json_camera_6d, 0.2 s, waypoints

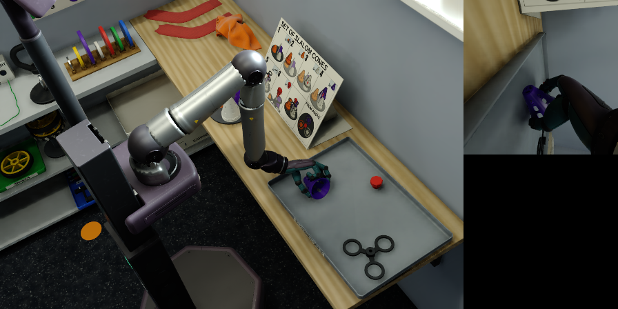R 284 107 1702, 59 80 12, 78 -60 17, 59, tips 15 9 124, 24 79 126, 6 85 125, -10 40 64, -21 39 57. Base. Camera 1434, -16 -63 -76
{"arm": {"position": [0.284, 0.107, 1.702], "rotation": [-0.203, 0.006, 0.979, 0.782, -0.601, 0.166], "gripper": 0.059, "thumb": [0.015, 0.009, 0.124], "index": [0.024, 0.079, 0.126], "middle": [0.006, 0.085, 0.125], "ring": [-0.010, 0.040, 0.064], "little": [-0.021, 0.039, 0.057]}, "base": [0.000, 0.000, 0.000]}

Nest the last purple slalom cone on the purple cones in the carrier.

{"arm": {"position": [0.284, 0.106, 1.702], "rotation": [-0.202, 0.002, 0.979, 0.781, -0.603, 0.163], "gripper": 0.040, "thumb": [0.015, 0.014, 0.124], "index": [0.023, 0.075, 0.126], "middle": [0.006, 0.081, 0.125], "ring": [-0.010, 0.040, 0.061], "little": [-0.021, 0.040, 0.055]}, "base": [0.000, -0.001, 0.000]}
